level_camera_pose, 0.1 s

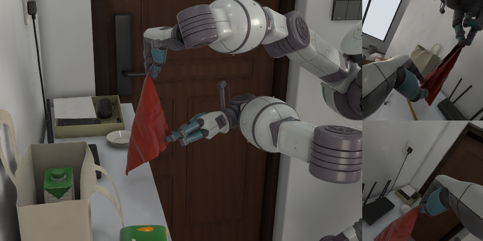R -73 388 1322, -20 91 37, -44 -42 79, 0, tips 21 49 154, 25 66 156, 9 56 78. L -19 585 1326, -93 37 -4, 4 21 98, 10, tips 21 -37 154, 23 -80 155, 9 -54 93. Camera 1679, 1 37 93, 100 -1 0
R482597580480591537456458579000t500500500i500500500m500500500 L495646582407537496504521598010t500500500i500500500m500500500

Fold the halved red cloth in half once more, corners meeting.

Rt502520492i503479492m500499500 L495646582407537496504521598002t500494500i500505500
